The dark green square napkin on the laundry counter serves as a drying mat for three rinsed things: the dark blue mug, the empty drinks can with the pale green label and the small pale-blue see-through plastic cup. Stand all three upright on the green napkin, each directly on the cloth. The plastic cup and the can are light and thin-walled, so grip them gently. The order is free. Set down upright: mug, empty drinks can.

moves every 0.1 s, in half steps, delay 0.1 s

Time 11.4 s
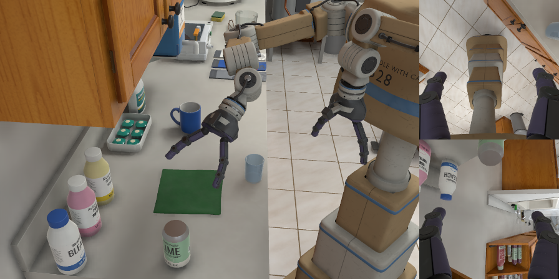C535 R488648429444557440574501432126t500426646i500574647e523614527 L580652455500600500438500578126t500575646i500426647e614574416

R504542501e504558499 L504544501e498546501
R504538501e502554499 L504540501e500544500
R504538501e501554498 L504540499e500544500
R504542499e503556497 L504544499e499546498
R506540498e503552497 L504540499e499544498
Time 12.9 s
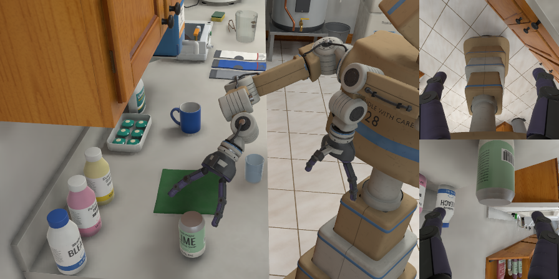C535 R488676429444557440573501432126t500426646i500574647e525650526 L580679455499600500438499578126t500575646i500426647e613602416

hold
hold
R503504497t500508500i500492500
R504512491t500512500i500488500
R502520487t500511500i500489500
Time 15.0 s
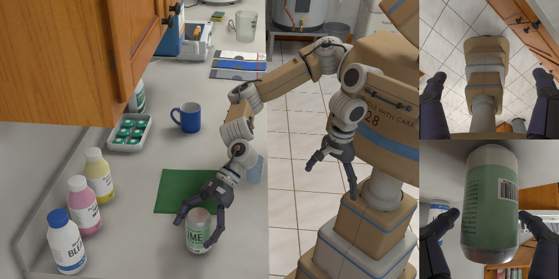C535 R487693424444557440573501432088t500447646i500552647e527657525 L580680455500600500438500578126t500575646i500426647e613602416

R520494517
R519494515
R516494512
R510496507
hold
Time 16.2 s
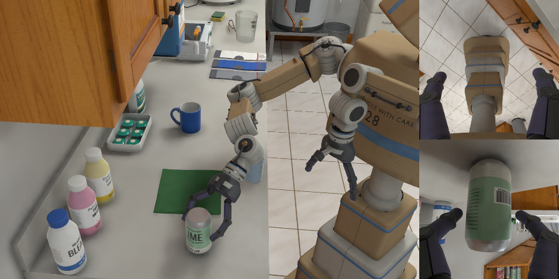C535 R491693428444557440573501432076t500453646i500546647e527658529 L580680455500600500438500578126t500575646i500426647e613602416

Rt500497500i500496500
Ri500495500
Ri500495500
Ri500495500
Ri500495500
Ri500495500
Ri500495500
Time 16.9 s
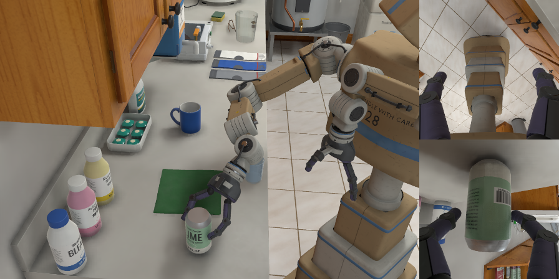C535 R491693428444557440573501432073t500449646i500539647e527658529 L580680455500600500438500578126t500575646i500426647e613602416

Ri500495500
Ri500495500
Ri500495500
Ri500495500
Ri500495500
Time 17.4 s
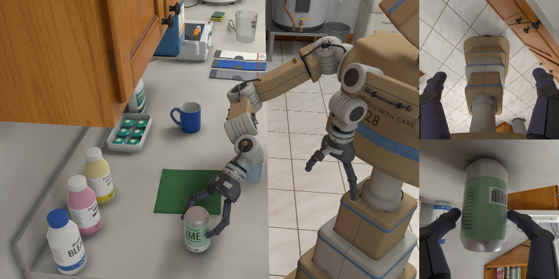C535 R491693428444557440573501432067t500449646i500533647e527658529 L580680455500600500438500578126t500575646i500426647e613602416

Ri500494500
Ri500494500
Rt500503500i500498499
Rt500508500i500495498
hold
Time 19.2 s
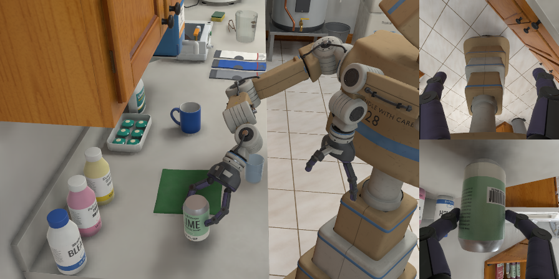C535 R491685432445557439574501433061t500452646i500529647e526656532 L580680455500600500438500578126t500575646i500426647e613602416

R505484546500496500500
R504486551
R504490555500498500500
R504492555502496499500
R504494555502496499500
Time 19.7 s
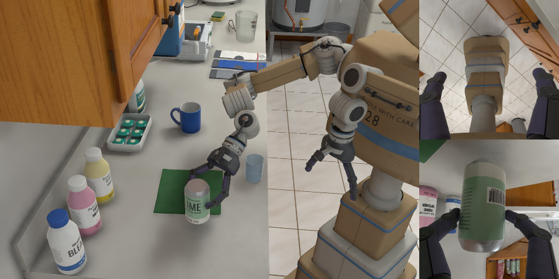C535 R492683444446557438576501435061t500452646i500529647e524656542 L580680455500600500438500578126t500575646i500426647e613602416

R505496553500496500500
R505500553
R505500553500496500500
R506502550
R505504546500496500500
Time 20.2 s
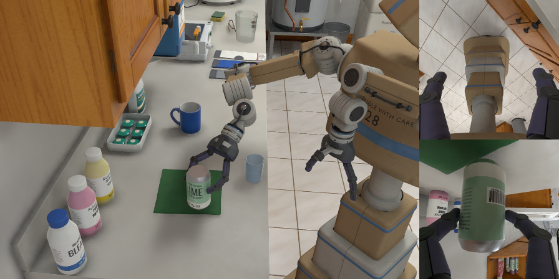C535 R493684460448557436578501437061t500452646i500529647e526654559 L580680455500600500438500578126t500575646i500426647e613602416

R503504539
R503506532500498500500
R504508522
R503512516500498500500
R503516512
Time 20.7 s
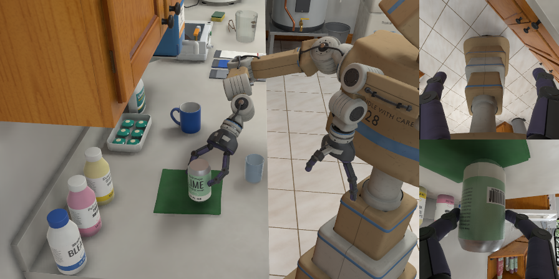C535 R493686467449557435579500439061t500452646i500529647e528653568 L580680455500600500438500578126t500575646i500426647e613602416

R503516510
R504510505
hold
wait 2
R504498499
R504502499
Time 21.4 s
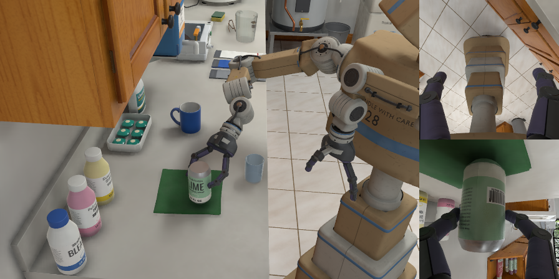C535 R493689469450557435579500439061t500452646i500529647e529654571 L580680455500600500438500578126t500575646i500426647e613602416

R504506499
R502506499
R502502499
R504502501
R504502501
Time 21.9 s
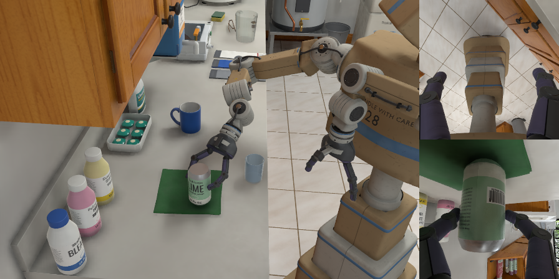C535 R493691468450557435579500439061t500452646i500529647e530655571 L580680455500600500438500578126t500575646i500426647e613602416

R502496499
R502494499
hold
hold
hold
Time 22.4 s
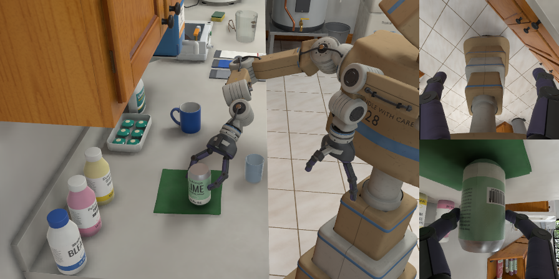C535 R493691468450557435579500439061t500452646i500529647e530655571 L580680455500600500438500578126t500575646i500426647e613602416

hold
Rt500504500i500494499
Rt500502500i500497500
Rt500499500i500501500
Rt500497500i500503500
Rt500495500i500505500
Rt500487500i500523499
Rt500483500i500530499
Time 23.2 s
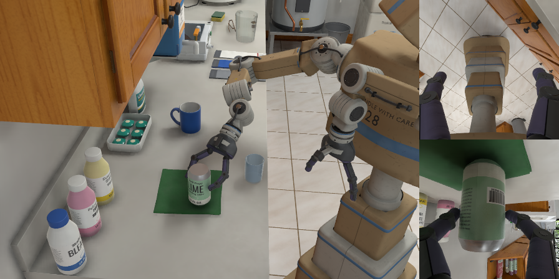C535 R493691468450557435579500439074t500446646i500536647e530655571 L580680455500600500438500578126t500575646i500426647e613602416

Rt500487500i500525499
Rt500498500
Rt500505500
Rt500505500
hold
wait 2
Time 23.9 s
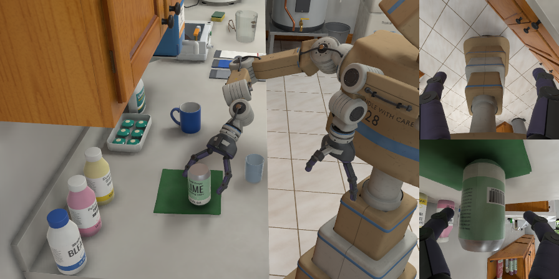C535 R493691468450557435579500439106t500438646i500561646e530655571 L580680455500600500438500578126t500575646i500426647e613602416

R511488509
R518478520502500499500
R525468528
R528462531
R530460533502500499500
R531460535
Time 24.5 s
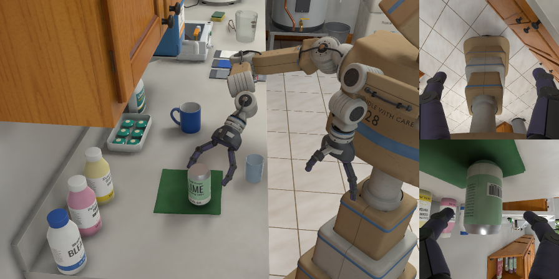C535 R498685475450557435579501439106t500438646i500561646e530648576 L580680455500600500438500578126t500575646i500426647e613602416

R525466530
R519474524502500499500
R512484513
R507492504
hold
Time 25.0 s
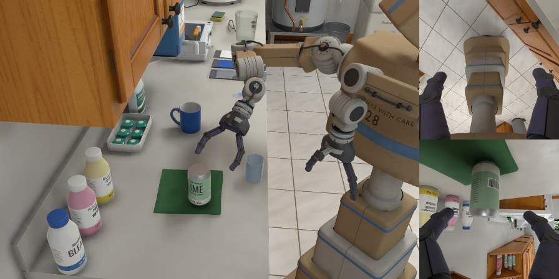C535 R502679481450558436579501439106t500438646i500561646e530644580 L580680455500600500438500578126t500575646i500426647e613602416

hold
R502492514502504499500t500494500i500506500
R500490529501506498500
R500488544503508497500
R499488552503508497500
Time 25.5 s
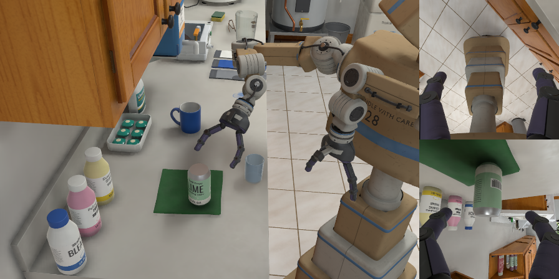C535 R502678485449559438577501437116t500433646i500566646e532640583 L580680455500600500438500578126t500575646i500426647e613602416

R496486559503510497500
R496488564505512496500
R497486570505512496500
R497488574505512494500
R496488580505514494500
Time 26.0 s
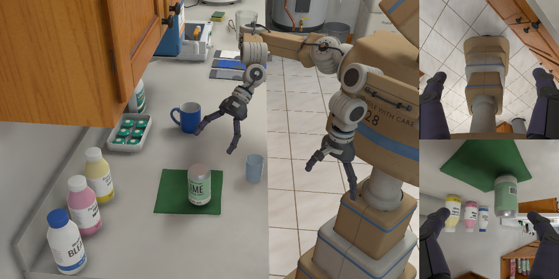C535 R501676502445563445571501429118t500432646i500567646e541627596 L580680455500600500438500578126t500575646i500426647e613602416

R496490585505516494500
R494494587507516494500
R494494587507518494500
R493496590505520494500e564454527
R493498590503522495500
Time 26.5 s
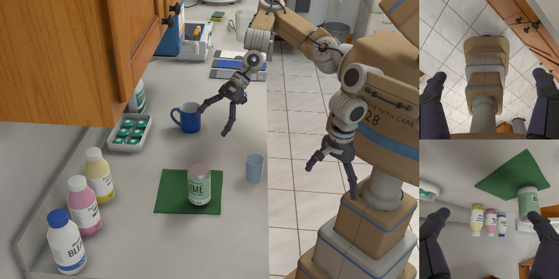C535 R499675525441569457559501419118t500432646i500567646e558610606 L580680455500600500438500578126t500575646i500426647e613602416

R492500588503524495500
R492502586505524494500
R492504579505522494500
R492506579503522495500
R493506575503520495500
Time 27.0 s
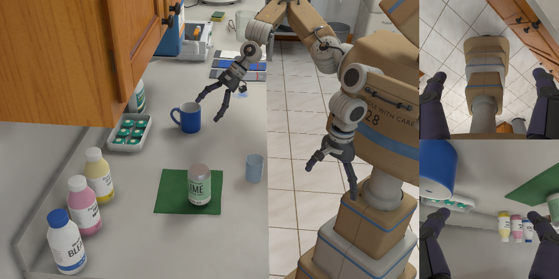C535 R496676547437573472542501409118t500432646i500567646e571603609 L580680455500600500438500578126t500575646i500426647e613602416

R493504569503520495500
R493504562503518495500
R495506556503516495500
R496504545503512497500
R499504538501512498500
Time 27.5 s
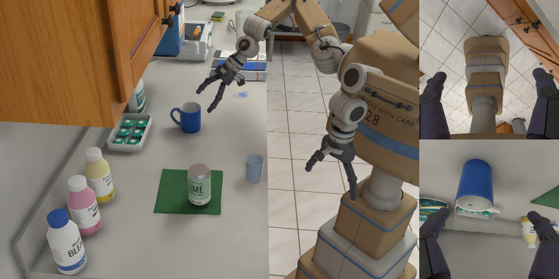C535 R494679564437576483527500404118t500432646i500567646e576601610 L580680455500600500438500578126t500575646i500426647e613602416

R500500521
R502498508
hold
hold
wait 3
R501496498
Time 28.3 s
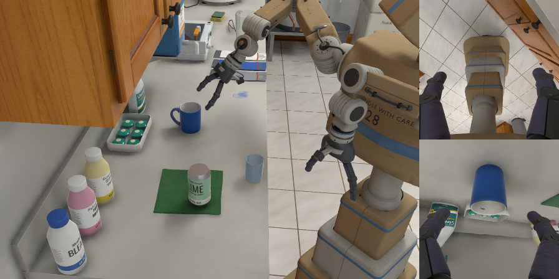C535 R493679568437576485523501403118t500432646i500567646e577601610 L580680455500600500438500578126t500575646i500426647e613602416

hold
hold
hold
R498504499t500506500i500494500
R491514496
R484522494i500494500
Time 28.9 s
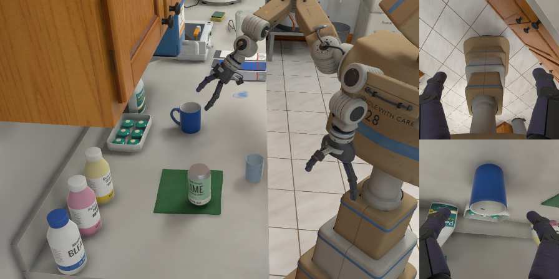C535 R492681568437576485523501403109t500437646i500563646e575602610 L580680455499600500438500578126t500575646i500426647e613602416

R481524493t500502500i500495500
R479526494t500501500i500497500
R477528492t500502500
R477528492t500499500i500498500
R481526493t500503501i500493501
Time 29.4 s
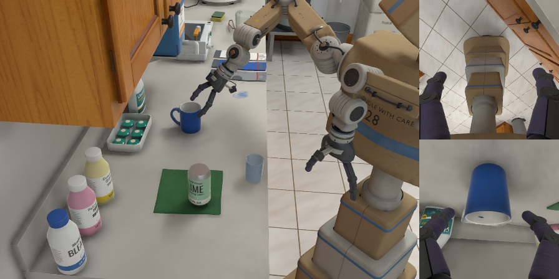C535 R485689566437576485523501403102t500440646i500558646e566608609 L580680455499600500438500578126t500575646i500426647e613602415

R484520494t500502500i500500501
R489514497t500502500i500501500
R495506497
hold
R502496499
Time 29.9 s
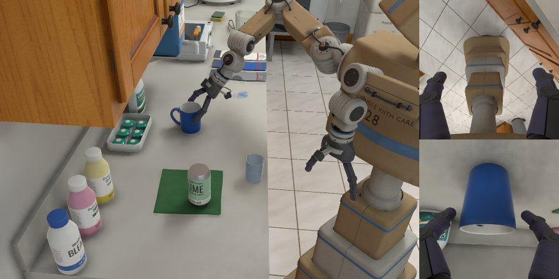C535 R482693565437576485523501403099t500441646i500557647e563610608 L580680455499600500438500578126t500575646i500426647e613602415

hold
Rt500504500i500495500
R500498500
R496500501t500504500i500494500
Rt500503500i500494500
Ri500494500
Rt500502500i500494500
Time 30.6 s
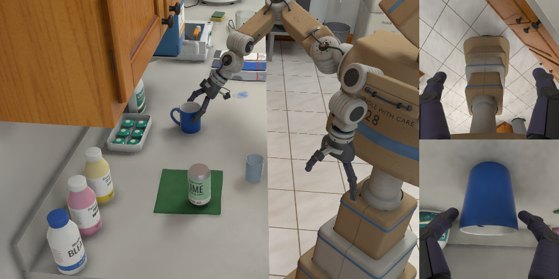C535 R481694566437576485523501403088t500446646i500551646e562611608 L580680455500600500438500578126t500575646i500426647e613602415

Rt500503500i500494500
Rt500504500i500495500
Rt500504500i500495500
Rt500504500i500499500
Rt500504500
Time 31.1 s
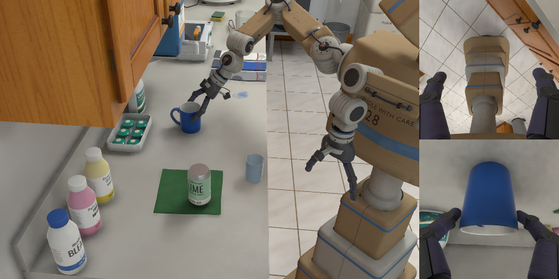C535 R481693566437576485523501403077t500451646i500545646e562611608 L580680455500600500438500578126t500575646i500426647e613602415

Ri500501500
Rt500503500
Rt500503500i500491500
Rt500510499i500481498
Rt500517498i500471495
Rt500518498
Rt500521498i500471495
R504488499
R503476497
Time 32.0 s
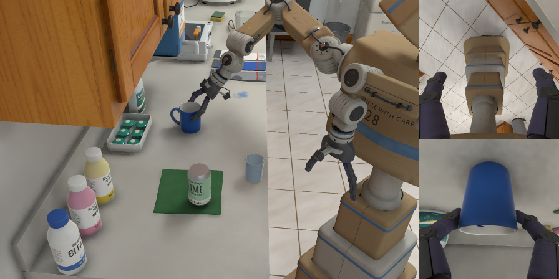C535 R481693566437576486523501403071t500455646i500543646e562611608 L580680455500600500438500578126t500575646i500426647e613602415

R503466495i500470494
R504464493
R504470491500496500500
R501478489501490502500
R500482485501486502500
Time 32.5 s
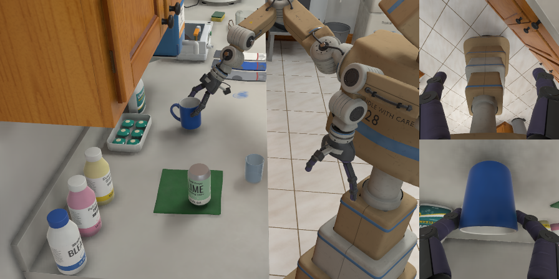C535 R481687564437576484525501403071t500455646i500543646e564609608 L580680455500600500438500578126t500575646i500426647e613602415

R500484479500482500500
R502484470500480500500
R500484463500478500500
R500486456500478500500
R498486451500476500500
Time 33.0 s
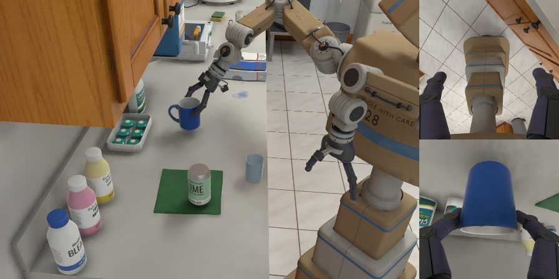C535 R480684557441576474541501409071t500455646i500543646e561610607 L580680455500600500438500578126t500575646i500426647e613602415

R498486444501476502500
R499488440501476502500
R499490438500476500500
R498490436498474501500
R497492434498474501500
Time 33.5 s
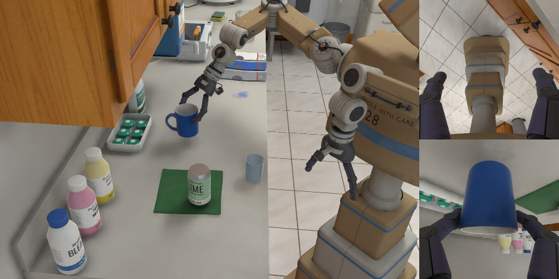C535 R479682541448577462560501420071t500455646i500543646e554615604 L580680455499600500438500578126t500575646i500426647e613602415

R497492434500474500500
R497494434500474500500
R497494438500474500500
R497494438501474502500
R497496438501476502500
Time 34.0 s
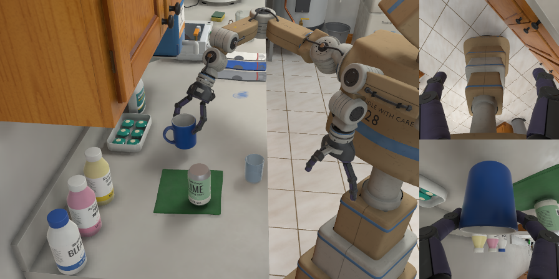C535 R477682524459577451577501437071t500455646i500543646e543625597 L580680455499600500438500578126t500575646i500426647e613602415

R498498436498476501500
R498496436498478501500
R497496438500478500500
R496498443501478502500
R498500444501478502500e465518446
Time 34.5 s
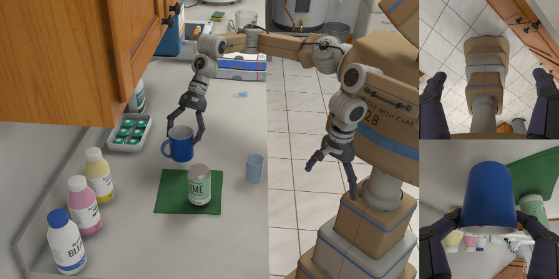C535 R476683509469576443588501453071t500455646i500543646e534634588 L580680455499600500438500578126t500575646i500426647e613602415

R499500448501480502500
R499498452500480500500
R499500461500482500500
R500500465500484500500
R502500470501484502500
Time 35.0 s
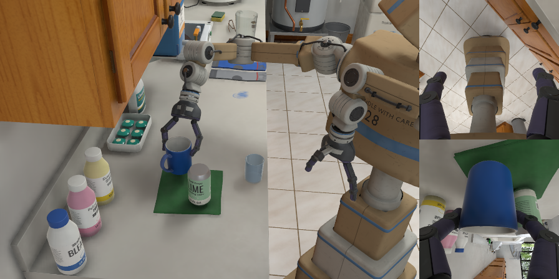C535 R474684495481576438596501472071t500455646i500543646e526638573 L580680455499600500438500578126t500575646i500426647e613602416

R503504474501488502500
R502508479500492500500
R502512485
R501516489
R504512493
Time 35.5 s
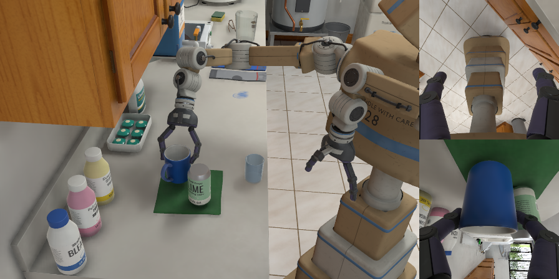C535 R474687489487577437598500480071t500455646i500543646e524639567 L580680455499600500438500578126t500575646i500426647e613602416

R503502497
R504496501
hold
hold
hold
R504496501
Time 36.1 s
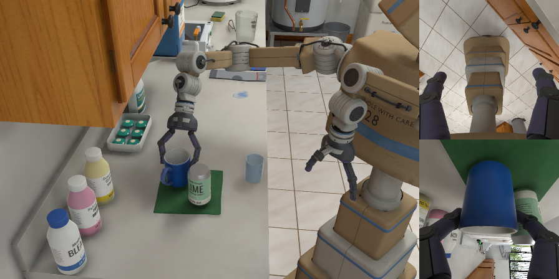C535 R474689489486577437598501480071t500455646i500543646e524640567 L580680455500600500438500578126t500575646i500426647e613602416

R504500501
R504506499
R504506499
R504504499
R504502501
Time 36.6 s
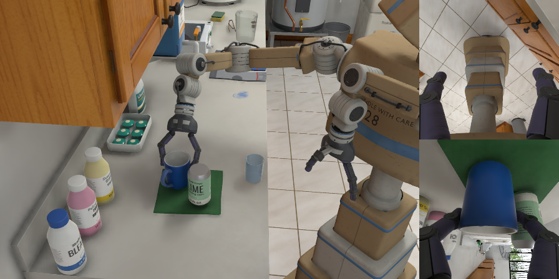C535 R474691488487577437598501480071t500455646i500543646e524641567 L580680455500600500438500578126t500575646i500426647e613602416

R504502501
R504500501
R504500501
R504494499
R504494499
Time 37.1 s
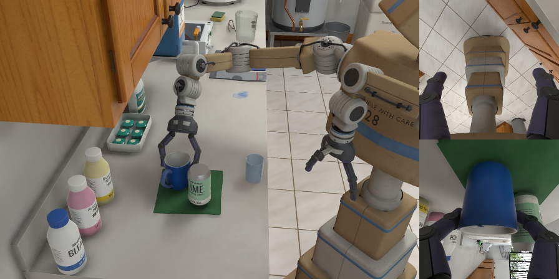C535 R474692489486577437598501480071t500455646i500543646e524641567 L580680455499600500438500578126t500575646i500426647e613602416

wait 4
R504496499t500515499i500477497
R504498499t500505500i500492500
Rt500499500i500501500
Rt500497500i500503500
Rt500495500i500505500
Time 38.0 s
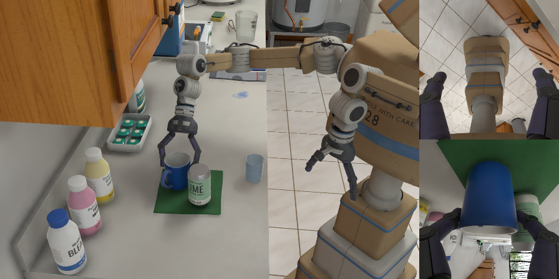C535 R474692489486577437598501480075t500453646i500545646e524641567 L580680455499600500438500578126t500575646i500426647e613602416

Rt500484500i500516500
Rt500487500
Rt500492500i500510500
hold
hold
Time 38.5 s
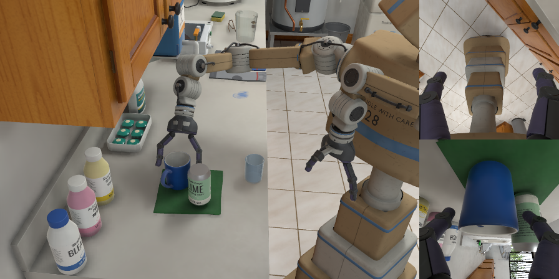C535 R474692488486577437598501480103t500440647i500559647e524641567 L580680455500600500438500578126t500575646i500426647e613602416

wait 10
R507486508
R509474516502500499500
R509462522504502501500
R510456526506502500500
R509454531506502498500e499466511
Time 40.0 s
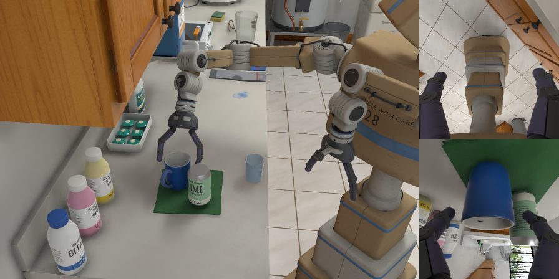C535 R474687492486578439598501479103t500440647i500559647e524638570 L580680455500600500438500578126t500575646i500426647e613602416

R510456528506502498500e501464512
R509462524e501468512
R508468519504502499500e502474506
R505480511
hold
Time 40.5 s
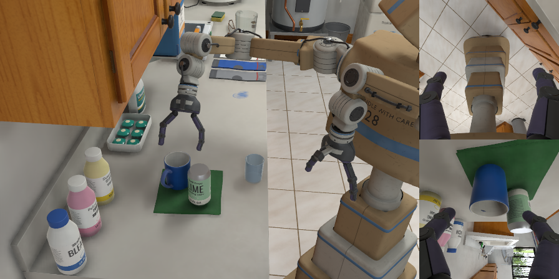C535 R476678498485580442597501477103t500440647i500559647e525631573 L580680455500600500438500578126t500575646i500426647e613602416

hold
R504496499
Rt500506500i500496500
R511494501504502499500
R519492501508506498500i500495500
R527490500510508497500i500495500e497490497
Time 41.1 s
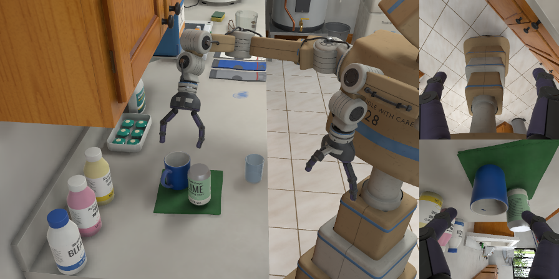C535 R477677499485582444597501476095t500445647i500556647e525630573 L580680455500600500438500578126t500575646i500426647e613602416

R532490501512510497500e497484497
R536490502515510494500e493480490
R540490501517512493500t500499500i500497500e492476488
R548492499517514493500t500506500i500488500e496472487 Le499502504
R551492498517514493500t500501500i500496500e498460486
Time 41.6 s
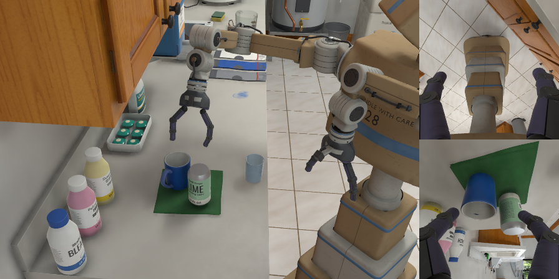C535 R484676499484588454595500467090t500446647i500552647e525626572 L580680455500600500438500578126t500575646i500426647e613602416

R555494496519514492500i500502500e497454482
R558496498521514492500e497450476
R562496499521514492500e498450471
R566496497519514492500e499452469
R566498497516516491500e500460471
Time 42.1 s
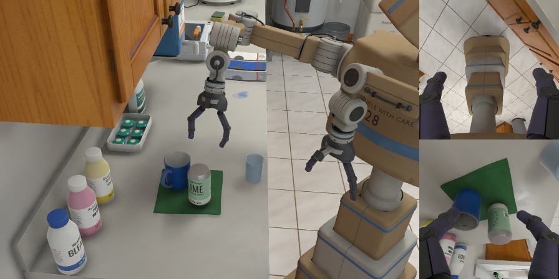C535 R499676499485595473589501454087t500447647i500551647e524612567 L580680455500600500438500578126t500575646i500426647e613602416

R570502496514516490500i500501500e502462470
R571506494512514490500e504462470
R572508491510512493500e505460467
R570508490510512493500e504462465
R570510490510512491500e506462463
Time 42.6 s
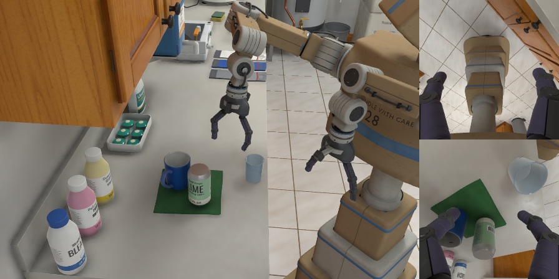C535 R516678498489598486582501443088t500447647i500552647e525602559 L580680455500600500438500578126t500575646i500426647e613602416

R566512491508512491500e508466462
R560510493508510493500e506472465
R551508496507508494500e509476466
R542506494505506494500e505484474
R526504497
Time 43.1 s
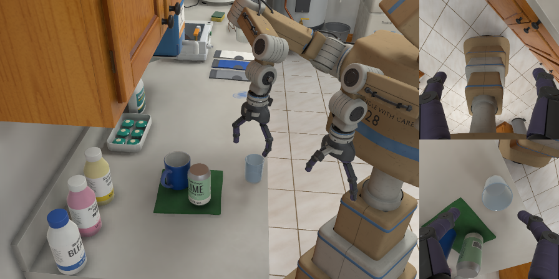C535 R531681496493600494576501435088t500447647i500552647e528594550 L580680455500600500438500578126t500575646i500426647e613602416

R512500499
hold
hold
R504504499t500505500i500496500
R504514499
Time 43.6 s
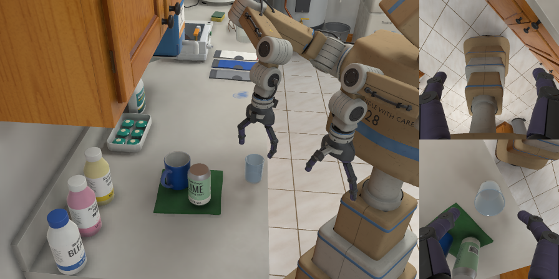C535 R533682496494600494576501435088t500447647i500552647e527594549 L580680455500600500438500578126t500575646i500426647e613602416

R504524499i500496500
R504528499i500496500
R504530499500502500500i500498500
R504532499i500495500
R504532499i500501500
